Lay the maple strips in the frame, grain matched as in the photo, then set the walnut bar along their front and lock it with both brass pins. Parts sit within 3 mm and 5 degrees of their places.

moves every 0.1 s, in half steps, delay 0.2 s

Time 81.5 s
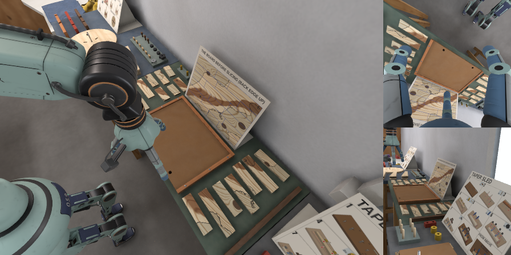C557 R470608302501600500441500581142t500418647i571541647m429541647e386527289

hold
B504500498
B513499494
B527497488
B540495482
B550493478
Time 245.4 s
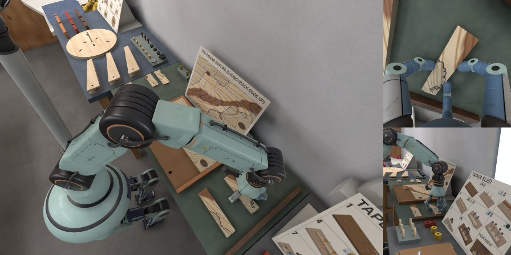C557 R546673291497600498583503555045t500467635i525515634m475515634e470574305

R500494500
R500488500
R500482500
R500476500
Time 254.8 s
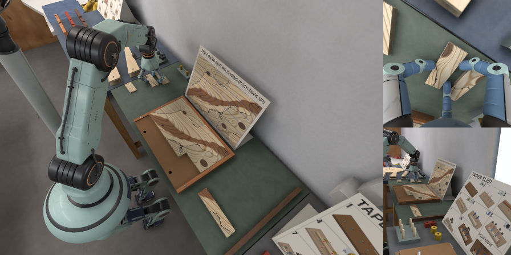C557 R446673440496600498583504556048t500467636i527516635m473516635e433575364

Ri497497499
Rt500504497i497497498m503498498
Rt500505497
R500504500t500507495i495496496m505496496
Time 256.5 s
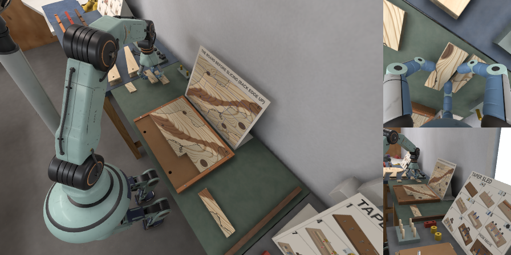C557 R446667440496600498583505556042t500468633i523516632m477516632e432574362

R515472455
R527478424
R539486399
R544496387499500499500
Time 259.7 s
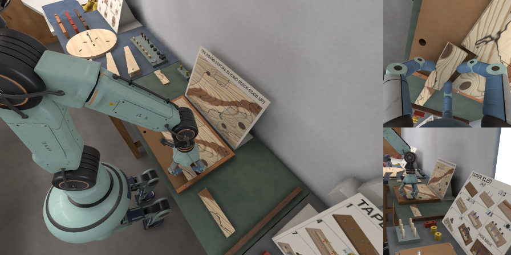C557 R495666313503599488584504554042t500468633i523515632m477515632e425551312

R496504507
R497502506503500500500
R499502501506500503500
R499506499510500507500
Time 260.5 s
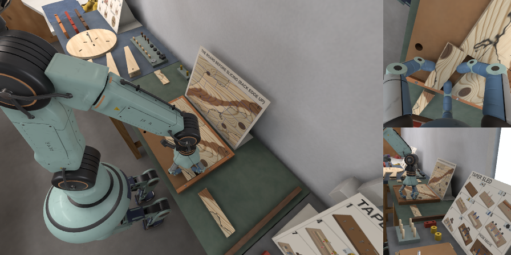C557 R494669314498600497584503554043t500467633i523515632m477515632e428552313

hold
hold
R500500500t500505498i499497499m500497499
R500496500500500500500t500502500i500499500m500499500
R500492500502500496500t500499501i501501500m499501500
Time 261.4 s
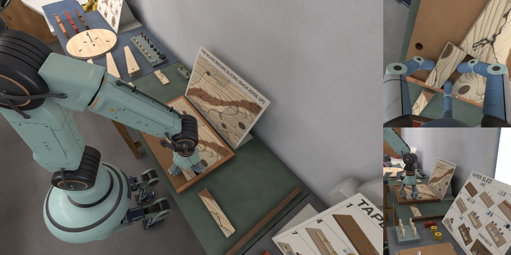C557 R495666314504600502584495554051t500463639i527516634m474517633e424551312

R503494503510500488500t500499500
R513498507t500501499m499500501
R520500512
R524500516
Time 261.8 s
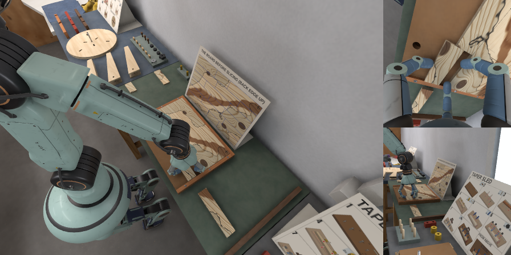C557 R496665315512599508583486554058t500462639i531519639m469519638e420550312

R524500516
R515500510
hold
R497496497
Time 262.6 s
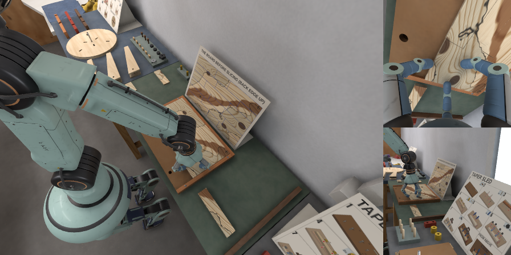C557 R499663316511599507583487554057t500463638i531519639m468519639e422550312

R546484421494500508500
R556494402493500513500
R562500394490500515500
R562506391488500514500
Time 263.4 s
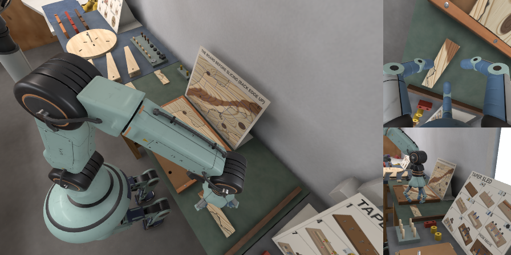C557 R520662279496600498584504554057t500464639i531519639m468519639e449559304

R506532492
R500518500
hold
hold
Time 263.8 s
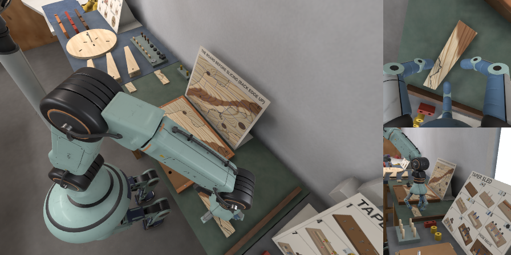C557 R522669276496600497584505554057t500464639i531519639m468519639e453562302

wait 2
R499502499
R497506500501502501500
R499512501
R500516500
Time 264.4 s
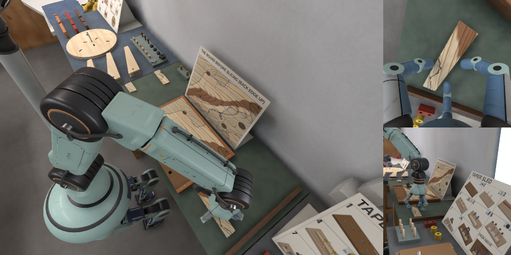C557 R521669275496600497584505554057t500464639i531519639m468519639e454562302

R500514500
R500508500
hold
Ri501500500m499500500
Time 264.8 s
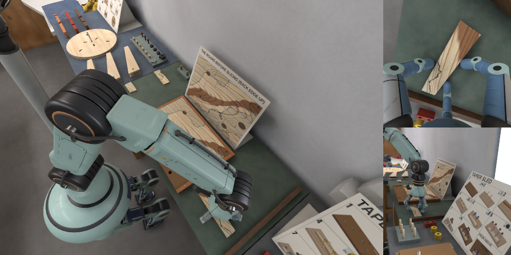C557 R521672276496600497584505554057t500464639i531519638m468518638e455563302

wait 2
R500506500t500508495i491494494m510495494
R500508500t500505498i498498499m503498499
R500510500t500504498i495497498m505497498
R500508500t500502500i497498500m502498500
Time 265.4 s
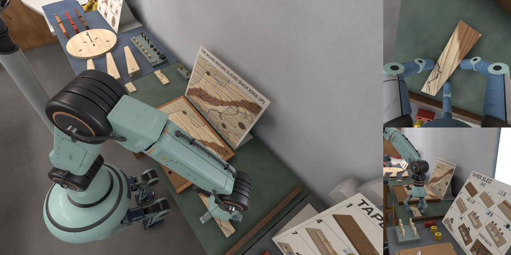C557 R521673276496600497584505554048t500467636i527516635m473516635e455563302

Rt500503498i497498499m503498499
R500508500500500500500t500504498i497498499
Rt500504497i497498498m503498498
Rt500505496i496497496m504497496
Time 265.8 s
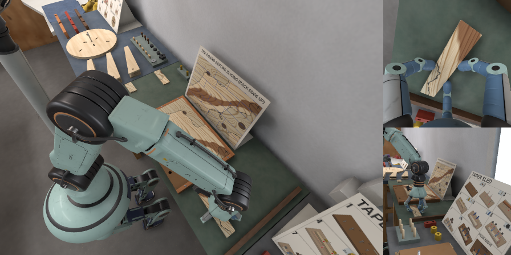C557 R522673276496600497584504554046t500467636i526515634m474515634e455563302

R499502499t500508495i495496496m505496496
R499498499
R500494500i498496498m502496498
R500488500
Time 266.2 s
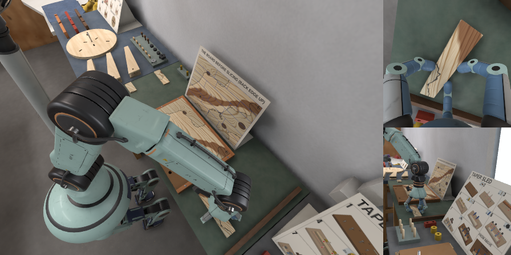C557 R521673275496600497584505554043t500468633i523516632m477516632e455563302

R500482500
R500476500
R500474500
R500476500
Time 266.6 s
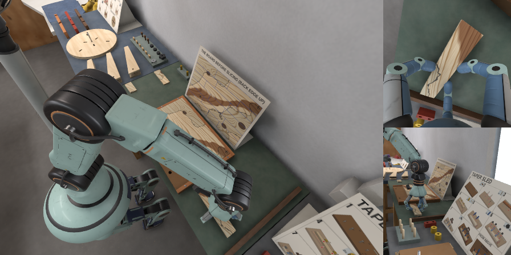C557 R521670275496600497584505554043t500468633i524516632m477516632e454562302

R500486500
Rt500506498i499495499m501495499
hold
hold
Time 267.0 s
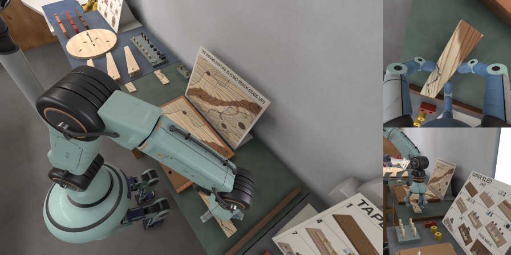C557 R521666275496600497584505554043t500468633i524515632m477516632e452561303

R497486506
R488474514
R466472540
R445478567
R427486589t500507497i500495499m500494499
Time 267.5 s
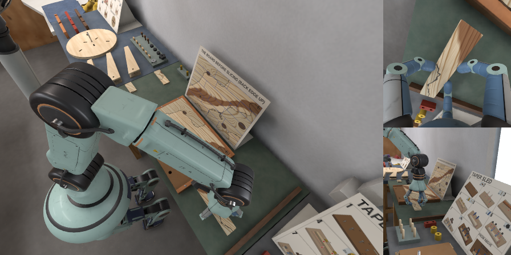C557 R518662280496600497584504554043t500468633i524515632m477516632e447558305

R418496600
R415500605
R415502605
R414502604501498501500
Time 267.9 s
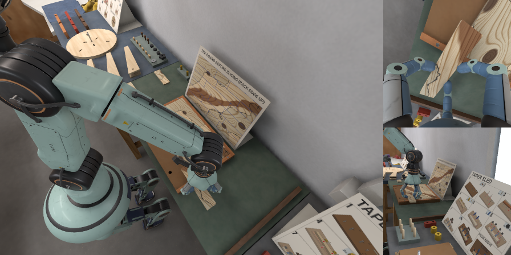C557 R499661303497600497584504554043t500468633i524515632m476515632e430552311

R414500604
R412500605
R414500604
R414500604
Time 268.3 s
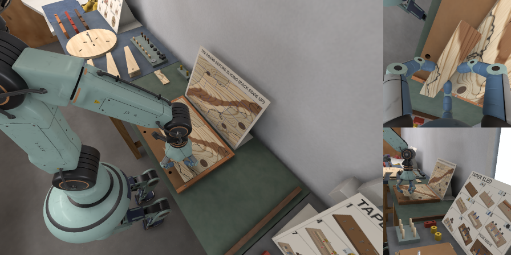C557 R480661326497600496584504554043t500468633i524515632m476515632e414549310

R414502604
R418506600
R427510592504500502500
R445518567
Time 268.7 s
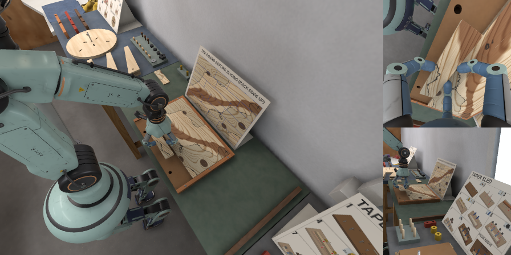C557 R464662345497600497584504554043t500468633i524515632m476515632e411549303

R466524540
R485522519
R496516507
R499510501
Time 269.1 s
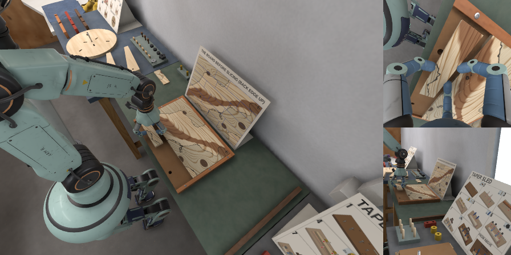C557 R456666355497600498584504554043t500468633i524515632m476515632e415549304

R500510500
R499510501
R498510504
R497506506
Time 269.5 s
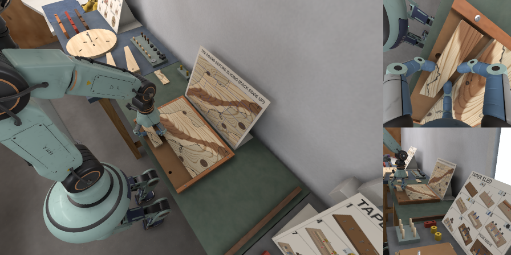C557 R456668355496600498584504554043t500468633i524515632m476515632e416549305

R496502507
R497502506
R500504503
hold
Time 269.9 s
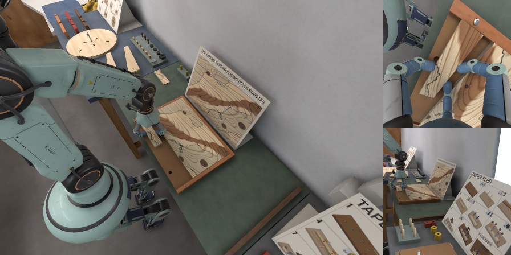C557 R455669356496600499584504554043t500467633i523515632m476515632e417549306

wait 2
R500502500500500500500t500504499i500498500m501498499
R500498500t500501500i501500500m501500500
R499492501502500496500t500498503i502501500m498501500
R499488501503500494500t500496505i504502501m496502502
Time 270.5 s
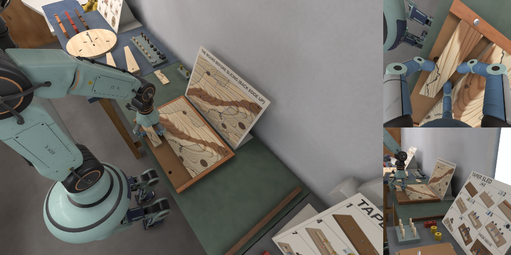C557 R455669356497600499584503555044t500467634i523515632m476515632e417549305

R499486499507500490500t500494507i508504506m492503506
R500488500510500485500t500497503m493503506
R501492501509500483500t500501499i505502505
R504494502507500487500t500501498
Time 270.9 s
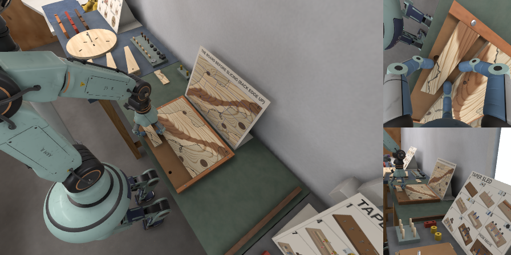C557 R455666356505600504584494554057t500462640i530519637m470518637e412549300

R513496507506500492500t500501499
R520500512t500501499i500499500
R524502516
R524500516t500499501
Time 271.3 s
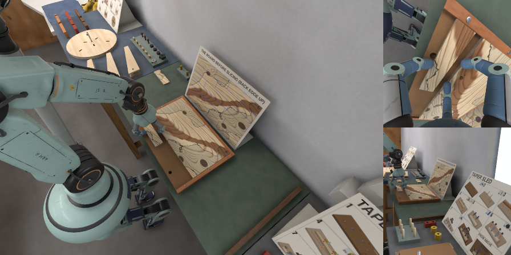C557 R458665358511599508583486554058t500464638i532519639m468519638e411549298

R514500509
R503500503500500500500
R496496498
R492490497499500501500
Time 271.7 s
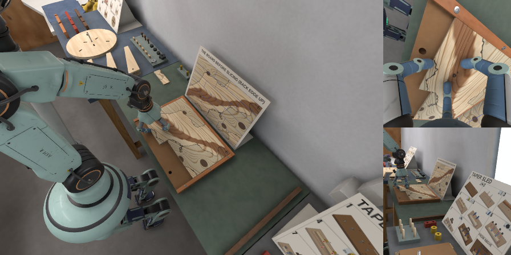C557 R461665360511599508583487554059t500463639i532519638m468519638e413549301

R487478507
R484470524500496500500
R470474553499476501500
R459484575498454504500
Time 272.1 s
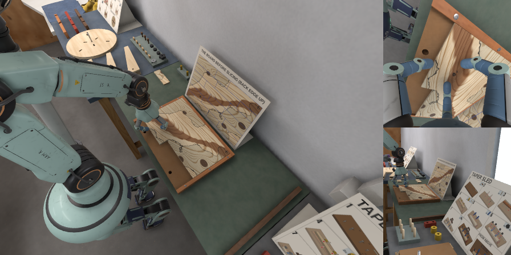C557 R458661362510599507583487555059t500463639i532519638m468519638e412549298

R457494577498428504500
R460500568497408503500
R460502560497402503500
R460502557497402503500
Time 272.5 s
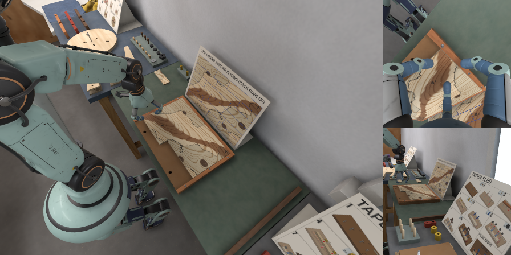C557 R449659377505600508546490588059t500463639i532519638m468519638e419550304

R462502556496400501500
R462500556494400500500
R462500553496400498500
R462502553496402498500
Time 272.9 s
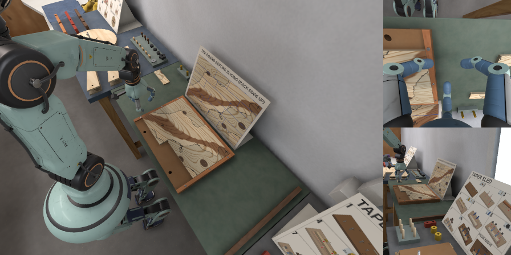C557 R439659391499600505465495593059t500463639i532519638m468519638e423551314

R462502550496402498500
R463500549497402497500
R465500547499400496500
R466500546499400496500
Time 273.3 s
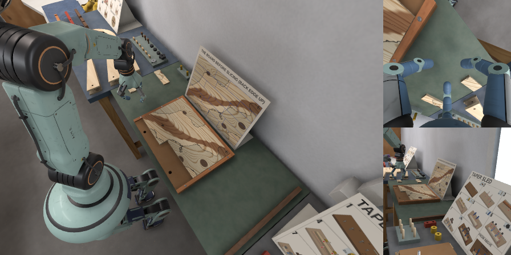C557 R431659402500600501411499545059t500463639i532519638m468519638e425553325

R469502546500402494500
R469502549500402494500
R463504557502406496500
R460510565503416497500
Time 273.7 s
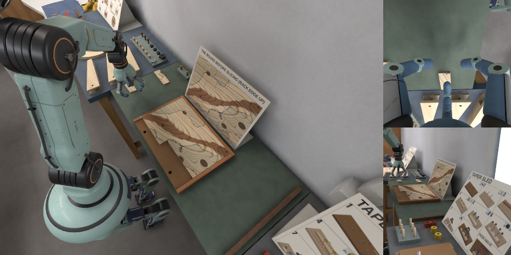C557 R424660412503600501404504473059t500463639i532519638m468519638e423555334

R462524564503446497500
R470538553501478499500
R482540531
R494534511
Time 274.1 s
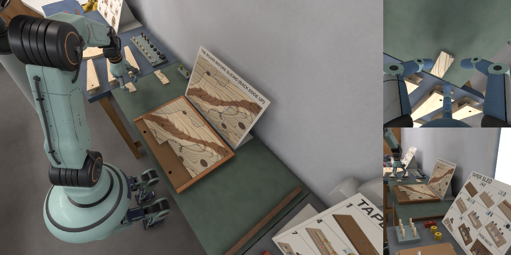C557 R417666425504600503418505443059t500463639i532519638m468519638e421560346

R500518500
hold
hold
hold
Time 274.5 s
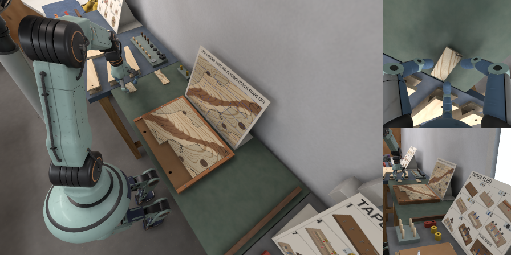C557 R416669425504600503418505443059t500463639i532519638m468519638e421562349

R500500500
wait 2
R497504500
R496508498501500499500
R496512498
R499514499
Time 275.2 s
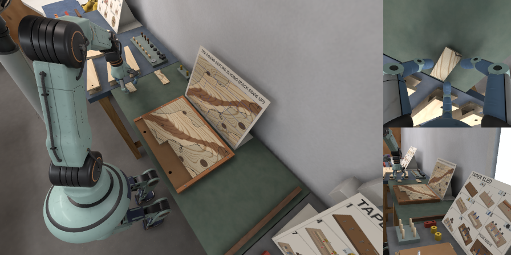C557 R416670425505600504418506443059t500463639i532519638m468519638e421562349

R500512500
R501508501
R500506500
hold
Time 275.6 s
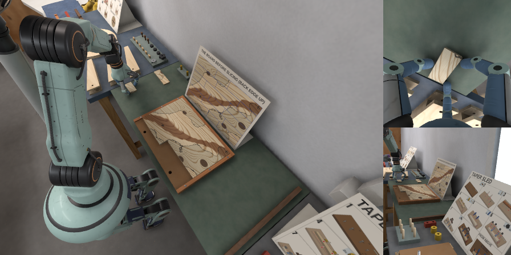C557 R416672425505600504418506443058t500463639i532518638m468519638e421562350

hold
R500508500t500503498i495497495m505497495
R500512500t500510496i499499500m501499500
R501512501t500504498i495498499m505497499
R500510500t500504497i495497499m505497499
R500512500t500502499
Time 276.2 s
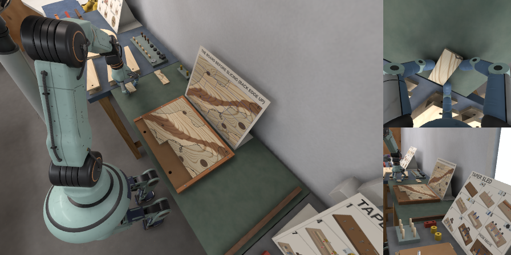C557 R416673425505600504418506443051t500467637i529517635m471517636e421562350

Ri495497499
Rt500504498i497498499m503497499
Rt500507495i496497497m504496497
R501506499i496496497
